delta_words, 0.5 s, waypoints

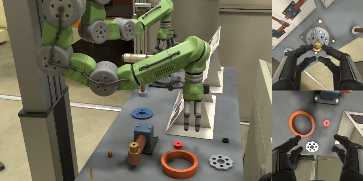R 182 546 953, 0 100 0, 14 0 99, 90, tips 18 -53 146, 18 53 147, -18 53 147, -18 -53 147. L 148 529 1655, 0 100 0, -81 0 -59, 21, tips 18 17 146, 18 -19 146, -18 -10 143, -18 9 143. Base. Camera 699, -1 41 91, 100 2 0

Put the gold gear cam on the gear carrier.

R right 61 down 33 near 35 cw 1 open 1t500499500i500501500m500501500r500499500 L left 12 down 53 away 1 ccw 9 close 16t500483495i500523491m500513495r500488495 B500500500
